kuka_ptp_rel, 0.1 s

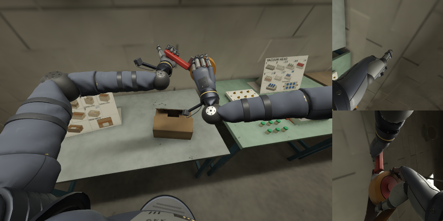R joints 104 31 -121 118 -26 -84 83, 622 -69 1260, 97 -17 -18, 25 56 79, 96, tips 17 -12 123, 22 106 123, 5 106 125, -12 103 123, -28 102 104. L joints 91 31 -95 100 -15 -65 -105, 698 70 1357, 65 -33 69, -76 -27 59, 0, tips 67 -94 80, 22 -54 80, 5 -47 75, -12 -45 73, -29 -51 77. Torso joints 801. Base. Head 9 47. Camera 130 13 1512, 67 11 -73, 16 -99 0

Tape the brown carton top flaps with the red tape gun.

R: SET_thumb({thumb_x 0.5, thumb_y -4.8, thumb_z -1.2})
R: SET_index({index_x 0.5, index_y 4.4, index_z -1.5})
R: SET_middle({middle_x -0.1, middle_y 3.0, middle_z -1.0})
R: SET_ring({ring_x 0.0, ring_y 2.4, ring_z -0.5})
R: SET_little({little_x -0.2, little_y 2.1, little_z -1.5})
